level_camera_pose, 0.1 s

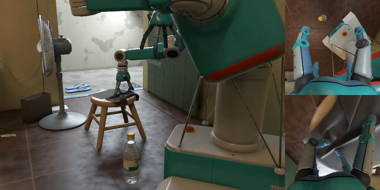R -101 421 1457, 6 100 -3, -85 6 52, 20, tips 0 -17 121, 90 0 114, 0 17 120, -87 0 116. L 67 108 975, 0 100 0, 33 0 94, 126, tips 0 73 123, 73 0 123, 0 -73 123, -73 0 123. Camera 670, 0 28 96, 100 -1 0
R475605614506600497415506552020t500500500i500500500m500500500r500500500 L517527494500600500533500594126t500500500i500500500m500500500r500500500

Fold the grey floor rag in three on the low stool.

R475606614506600497415507552026t500497502i503500497m500503503r493500495
